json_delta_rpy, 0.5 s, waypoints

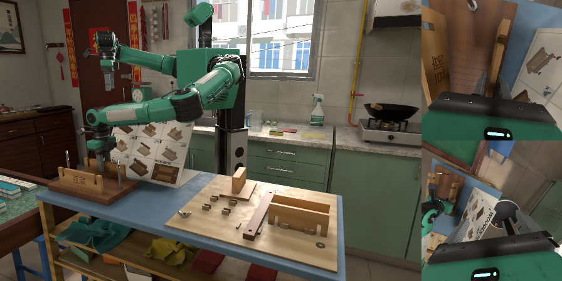R 537 -60 371, 0 -1 -100, -34 -94 0, 110. L 638 174 72, 0 0 -100, -83 -56 0, 26. Base. Camera 825 1280 476, -51 -82 -27, -85 53 0

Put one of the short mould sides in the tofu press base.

{"right": {"position": {"x": -0.1, "y": -0.6, "z": 0.0}}, "left": {"position": {"x": -29.3, "y": 35.1, "z": 58.3}, "grip": 0.27}}
